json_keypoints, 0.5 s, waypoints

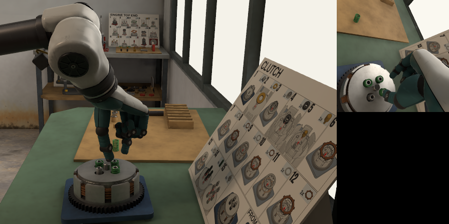R 480 -608 904, 2 -1 -100, 88 48 1, 14, tips 15 26 124, 15 68 126, 7 44 69, -10 41 63, -22 40 57. Base. Camera 248 -1247 1175, 44 85 -28, 89 -45 4
{"arm": {"points": [477.6, -606.9, 1024.3, 464.6, -615.9, 904.1, 494.7, -599.4, 904.5], "thumb": [14.9, 26.3, 124.4], "index": [15.5, 67.5, 125.7], "middle": [6.7, 43.8, 68.9], "ring": [-9.6, 41.1, 62.9], "little": [-21.9, 40.0, 56.8]}, "base": [0.0, 0.0, 0.000]}

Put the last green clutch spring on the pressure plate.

{"arm": {"points": [538.8, -439.7, 1020.2, 522.3, -446.9, 900.3, 552.9, -431.5, 900.1], "thumb": [14.8, 26.2, 124.4], "index": [15.4, 66.4, 125.8], "middle": [5.7, 43.7, 73.2], "ring": [-9.6, 39.8, 66.2], "little": [-21.4, 39.6, 59.3]}, "base": [-0.1, 0.0, -0.001]}
